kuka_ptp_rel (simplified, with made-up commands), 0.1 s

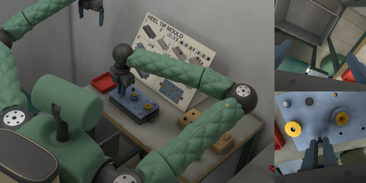R joints 105 22 -88 120 -75 89 -68, 544 97 80, 0 0 -100, -25 -97 0, 12. L joints 94 56 -67 90 92 -116 35, 797 453 189, 0 0 -100, 0 -100 0, 110. Torso joints 450. Camera -594 -631 1283, 65 37 -66, 54 -84 6

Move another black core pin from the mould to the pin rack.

R: PTP_REL {A1 0.38, A2 1.19, A3 0.62, A4 0.32, A5 0.73, A6 0.69, A7 -0.68}
R: GRIP(0.0)
